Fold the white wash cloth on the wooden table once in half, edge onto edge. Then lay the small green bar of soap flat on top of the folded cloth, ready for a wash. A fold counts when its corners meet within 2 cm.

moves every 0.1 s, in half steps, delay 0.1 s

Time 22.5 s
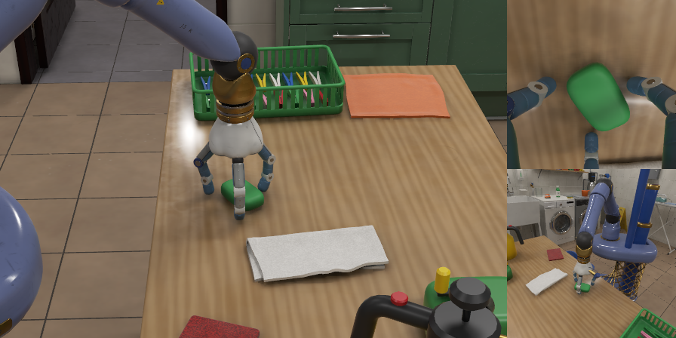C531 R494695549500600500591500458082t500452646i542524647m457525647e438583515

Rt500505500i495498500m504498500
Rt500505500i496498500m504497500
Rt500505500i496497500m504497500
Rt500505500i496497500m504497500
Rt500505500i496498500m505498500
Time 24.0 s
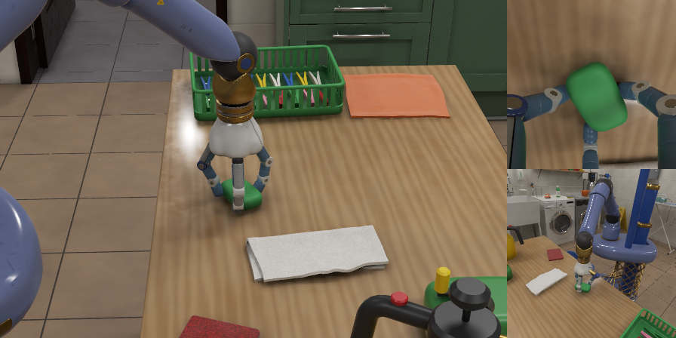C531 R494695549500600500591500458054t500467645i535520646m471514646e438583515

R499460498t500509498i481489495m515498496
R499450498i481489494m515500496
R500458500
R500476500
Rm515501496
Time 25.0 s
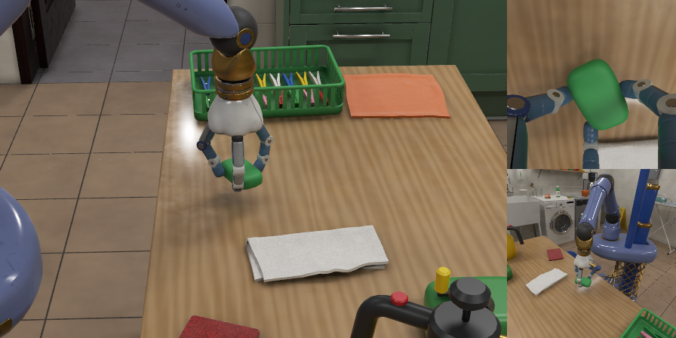C531 R495683547500600500593500465052t500470645i537520647m474514645e435579512

R526482463500468500500
R530484460500464500500
R533486458500464500500
R533490455499464498500t500505499i478490494m515501496
R532492453499464498500
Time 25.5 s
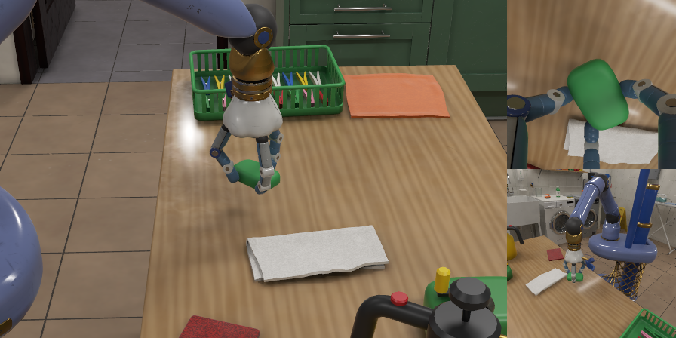C531 R503680537500600500600500496053t500470645i537520647m474515645e438579504

R533494455500464500500
R534496454500466500500
R536498452500466500500
R536502452499464498500
R536504450499464498500
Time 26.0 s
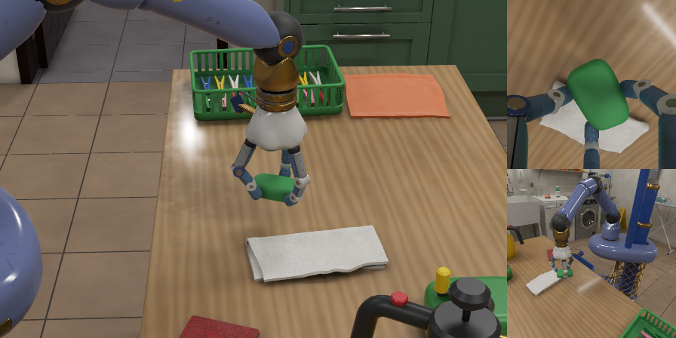C531 R512679526500600500597500525053t500470646i537521647m474515645e443583497

R535506451500466500500i477491493m514501496
R536506450500468500500
R536510450499468498500
R536518452499468498500t501504498
R531528456500470500500t501504498
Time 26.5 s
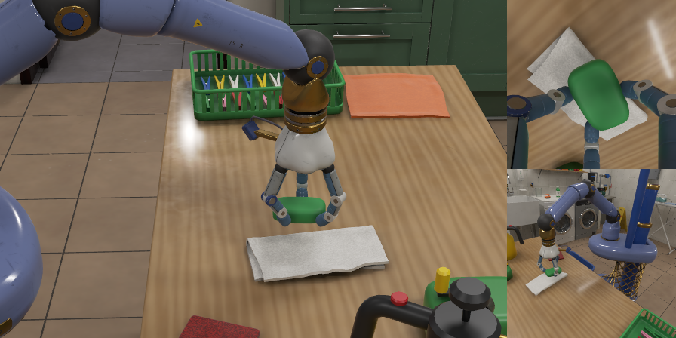C531 R522682511500600500582500557053t500470645i537521647m474515645e449590489

R521538472500482500500t501504499
R508544488t501504499
R502536499t501504499m514500496
R498524501t501504499
Rt501504499i477491493
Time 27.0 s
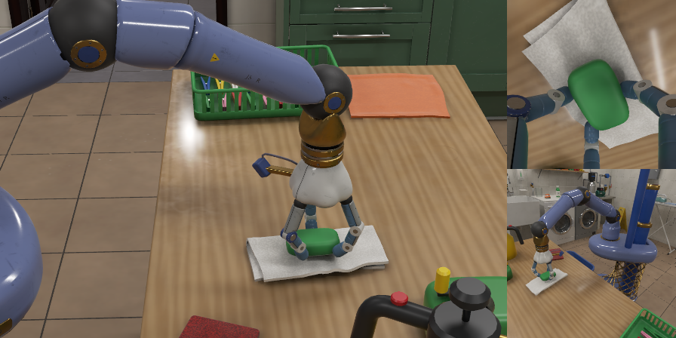C531 R525691507500600500578500563053t500470645i537521647m474515645e453597488

Rt501504499
R500500500t501504499
R500500500t501503499
Rt501503499i482493495m509498497
Rt500501500i494498499m504500499
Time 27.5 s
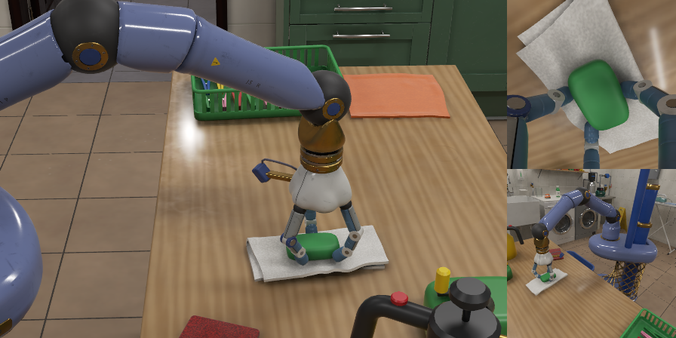C531 R525692508500600500578500563053t500470645i536522647m473515646e453597488

Rt500499500i501500500m500501500
Rt500499500i501500500m500502500
Rt500498500i501500500m499502500
Rt500497500i501501500m498502500
Rt500492500i504503500m493505500
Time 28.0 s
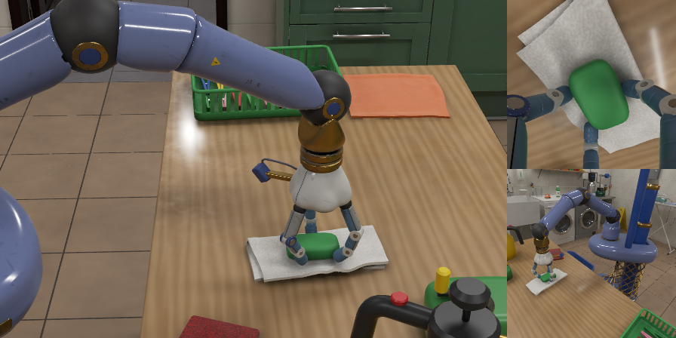C531 R525692508500600500578500563058t500467646i539523647m471516646e453597488

Rt500488501i507504500m490506501
Rt500490501i505502500m491505501
Rt500494501i501500500
R500496500t500496500i500500499m496502500
R499480498t500492500i504502500m493504500
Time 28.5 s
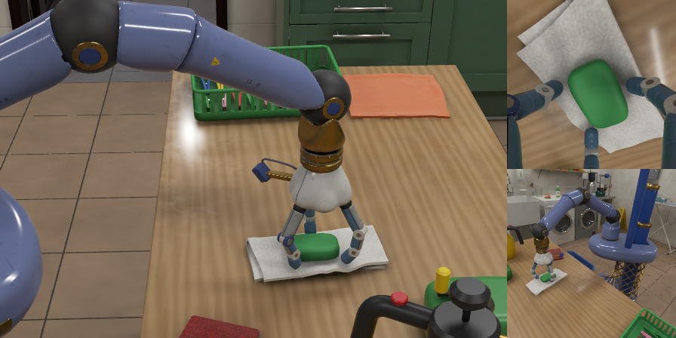C531 R525692508500600500578500563078t500455647i544525647m461522647e453597488

R499460498500498500500t500487500i510505500m489507500
R497440500t500488500i509505500m489506500
R497424500i504503500m493504500
R492418499i500500499
R486420499i499500500
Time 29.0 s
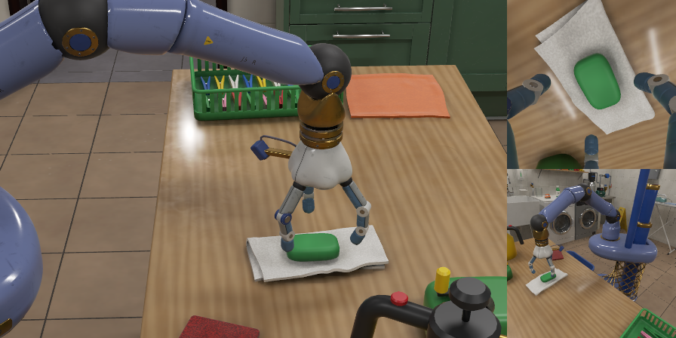C531 R524676507500600500577500564103t500441647i552530647m449529647e448589487

R479426499
R476432499
R473440499
R475448497
R485468497
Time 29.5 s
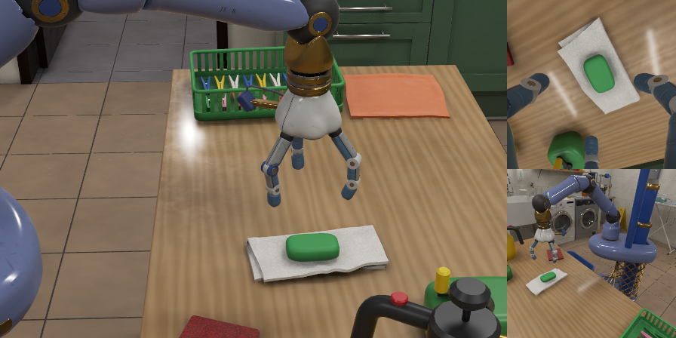C531 R518658507500600500577500564103t500440647i551530647m449529647e440579486

R494488499
hold
hold
hold
hold
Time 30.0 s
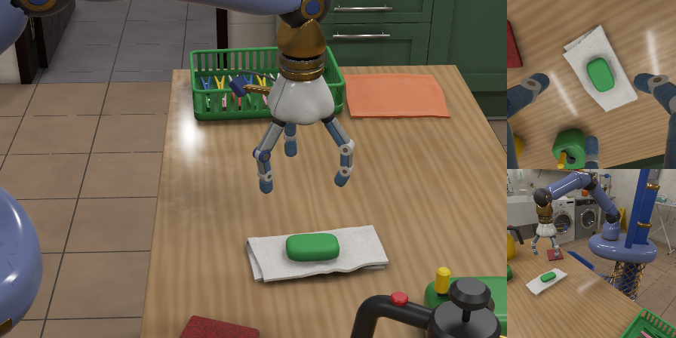C531 R517657507500600500577500564103t500440647i551530647m449529647e440578486

hold
hold
hold
hold
hold
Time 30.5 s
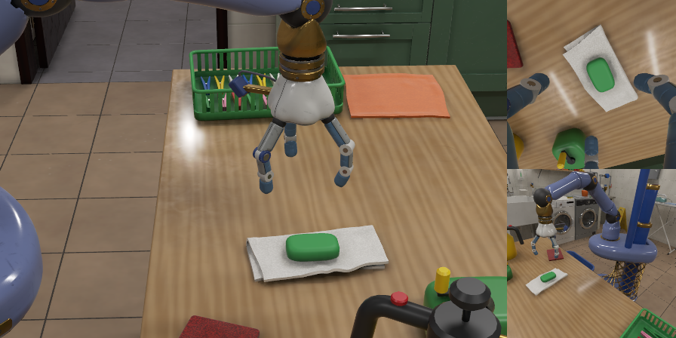C531 R517657507500600500577500564103t500440647i551530647m449529647e440578486

done
